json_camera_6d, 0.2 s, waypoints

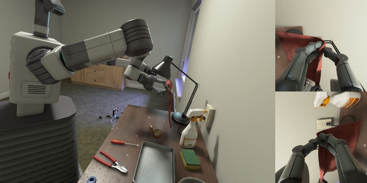R 171 -3 862, 89 45 -4, -40 84 38, 0, tips 0 -8 145, 12 3 146, -12 4 146. L 219 -87 1071, 89 45 -5, 40 -83 -39, 0, tips 0 6 146, 12 -4 147, -12 -3 147. Camera 1297, 9 -93 -35
{"right": {"position": [0.171, -0.003, 0.862], "rotation": [-0.203, 0.322, -0.925, -0.399, 0.835, 0.378], "gripper": 0.000, "thumb": [0.000, -0.008, 0.145], "index": [0.012, 0.003, 0.146], "middle": [-0.012, 0.004, 0.146]}, "left": {"position": [0.219, -0.087, 1.071], "rotation": [0.216, -0.324, 0.921, 0.403, -0.830, -0.386], "gripper": 0.000, "thumb": [0.000, 0.006, 0.146], "index": [0.012, -0.004, 0.147], "middle": [-0.012, -0.003, 0.147]}}

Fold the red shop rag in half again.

{"right": {"position": [0.148, 0.016, 0.873], "rotation": [-0.207, 0.323, -0.924, -0.474, 0.793, 0.383], "gripper": 0.000, "thumb": [0.000, 0.020, 0.127], "index": [0.012, -0.018, 0.134], "middle": [-0.012, -0.017, 0.134]}, "left": {"position": [0.194, -0.068, 1.087], "rotation": [0.207, -0.320, 0.925, 0.473, -0.794, -0.381], "gripper": 0.000, "thumb": [0.000, -0.025, 0.126], "index": [0.012, 0.019, 0.134], "middle": [-0.012, 0.020, 0.134]}}
